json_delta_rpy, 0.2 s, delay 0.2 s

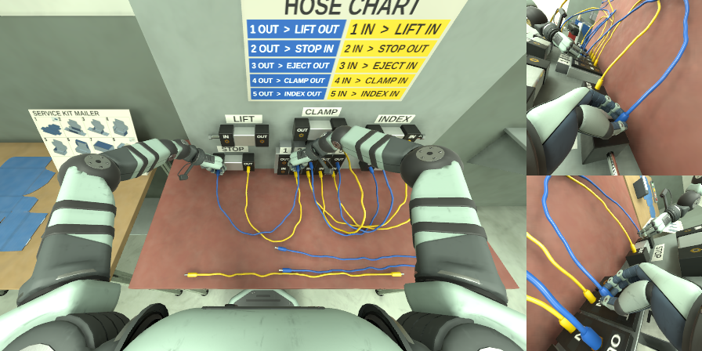R 613 -142 925, 26 -13 -96, 4 99 -12, 8, tips 14 28 104, 22 49 105, 5 49 105, -9 36 47. L 610 194 897, 22 2 -98, -6 100 0, 8, tips 11 -28 105, 19 -49 105, 6 -49 106, -9 -36 46. Base. Head 0 54. Camera 128 0 1548, 58 0 -81, 0 -100 0

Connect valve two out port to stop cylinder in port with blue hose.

{"right": {"position": {"x": 1.9, "y": -0.1, "z": 2.2}, "rotation": {"roll": -0.1, "pitch": -2.4, "yaw": 1.2}, "grip": 0.00, "thumb": {"thumb_x": 0.0, "thumb_y": 1.0, "thumb_z": -1.0}, "index": {"index_x": 0.0, "index_y": -1.1, "index_z": 0.0}, "middle": {"middle_x": 0.0, "middle_y": -1.0, "middle_z": -1.0}}, "left": {"position": {"x": 1.5, "y": 0.3, "z": 1.4}, "rotation": {"roll": 0.0, "pitch": -1.1, "yaw": -0.9}, "grip": 0.00, "thumb": {"thumb_x": 0.2, "thumb_y": -1.4, "thumb_z": -1.1}, "index": {"index_x": -0.3, "index_y": 0.8, "index_z": -1.0}, "middle": {"middle_x": 0.0, "middle_y": 2.0, "middle_z": -1.1}}}
